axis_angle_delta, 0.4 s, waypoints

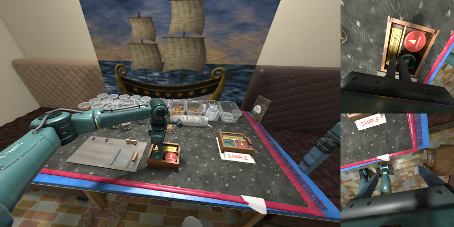R 327 -336 236, 0 0 -100, 0 -100 0, 110. L 487 116 58, 1 1 -100, -100 0 -1, 9. Base. Camera 117 13 496, 82 13 -55, 15 -99 0

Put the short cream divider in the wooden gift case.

right position: 0.0 0.0 0.0
left position: 1.7 8.1 3.0; rotation: -0.12 0.12 0.99 0.2; gripper: 2.0
base: 0.0 0.1 0.1
